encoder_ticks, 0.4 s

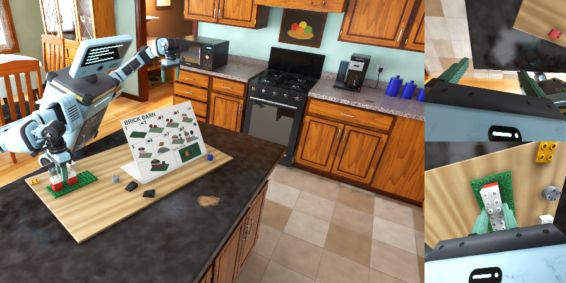R joints -51 69 95 124 96 -106 -46, 264 -532 74, 1 -1 -100, -86 51 -1, 31. L joints 162 47 -105 87 -59 110 14, 469 305 293, 0 0 -100, -47 -88 0, 110. Torso joints 406. Base. Camera 1025 -1448 831, -13 87 -47, 98 18 7
1465,2828,3134,3462,3135,841,1523,31,3893,2578,856,3042,1372,3301,2211,110,406,0,0,2048

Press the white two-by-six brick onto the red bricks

1495,2831,3125,3463,3139,823,1528,0,3898,2577,859,3039,1374,3306,2211,110,403,0,0,2048
